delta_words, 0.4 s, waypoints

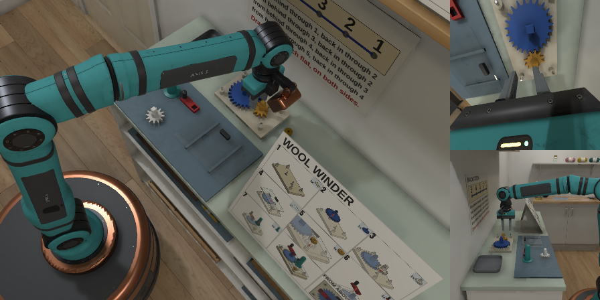R 132 902 606, -1 100 -1, 74 1 67, 32. Base. Camera 1001, 4 90 44, 100 -4 0

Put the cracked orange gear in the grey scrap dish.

R right 18 down 6 away 16 tipaway 0 open 1 B500500500
